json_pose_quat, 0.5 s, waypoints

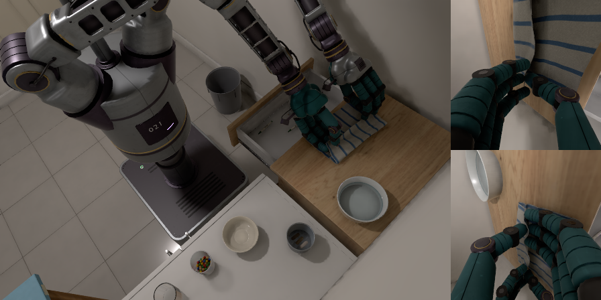R 628 434 191, 72 4 -69, -69 1 -72, 0, tips 0 -11 230, 37 9 233, 0 16 235, -37 9 233. L 638 630 193, 72 1 -69, -69 0 -72, 0, tips 0 12 233, 37 -3 232, 0 -15 236, -37 -1 233. Camera 924 -135 1220, -46 22 -86, 65 74 -15
{"right": {"position": [0.628, 0.434, 0.191], "rotation": [0.292, -0.651, 0.649, -0.264], "gripper": 0.000, "thumb": [0.000, -0.011, 0.230], "index": [0.037, 0.009, 0.233], "middle": [0.000, 0.016, 0.235], "ring": [-0.037, 0.009, 0.233]}, "left": {"position": [0.638, 0.630, 0.193], "rotation": [0.280, -0.650, 0.651, -0.275], "gripper": 0.000, "thumb": [0.000, 0.012, 0.233], "index": [0.037, -0.003, 0.232], "middle": [0.000, -0.015, 0.236], "ring": [-0.037, -0.001, 0.233]}}

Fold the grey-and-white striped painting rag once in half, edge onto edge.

{"right": {"position": [0.574, 0.434, 0.188], "rotation": [0.289, -0.650, 0.650, -0.266], "thumb": [0.000, -0.007, 0.229], "middle": [0.000, 0.011, 0.233], "ring": [-0.037, 0.008, 0.233]}, "left": {"position": [0.585, 0.630, 0.190], "rotation": [0.275, -0.650, 0.652, -0.276], "thumb": [0.000, 0.002, 0.228], "middle": [0.000, -0.004, 0.233]}}
